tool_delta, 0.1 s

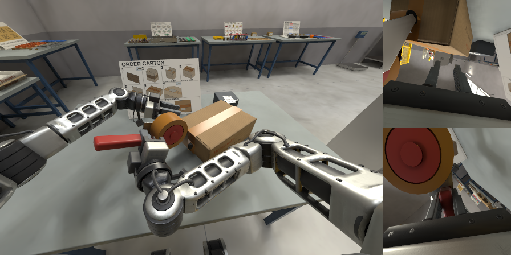R -140 266 252, -46 11 88, -37 88 -29, 22. L -60 297 435, 93 35 16, -16 0 99, 30. Base. Head -8 42. Camera 452, 0 67 74, 100 0 0

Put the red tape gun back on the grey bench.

R499450497495500524490 L500500501500500500500 B500500500
